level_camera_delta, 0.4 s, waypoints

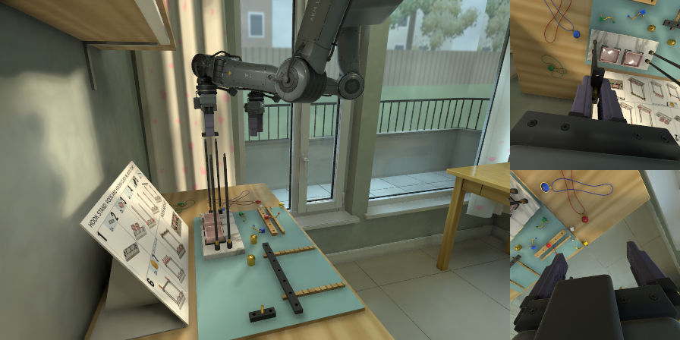R 4 165 1079, 0 100 0, 24 0 97, 94. L -156 134 878, -1 100 0, 23 0 -97, 15. Base. Camera 472, -1 30 96, 100 2 0

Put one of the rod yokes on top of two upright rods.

R500500499500500500500 L498500503501499499494 B500500500
